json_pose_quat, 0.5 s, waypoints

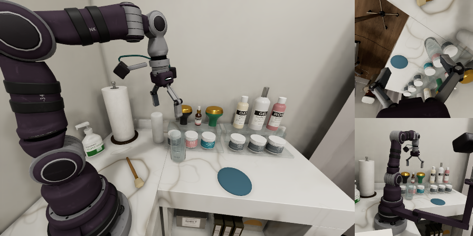R 232 0 286, 11 0 -99, -2 100 0, 92. Camera 57 -268 418, 56 71 -44, 78 -62 0
{"arm": {"position": [0.232, 0.000, 0.286], "rotation": [0.055, -0.008, 0.998, -0.002], "gripper": 0.092}}

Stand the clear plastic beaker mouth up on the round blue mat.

{"arm": {"position": [0.336, 0.075, 0.151], "rotation": [0.275, -0.045, 0.960, 0.011]}}
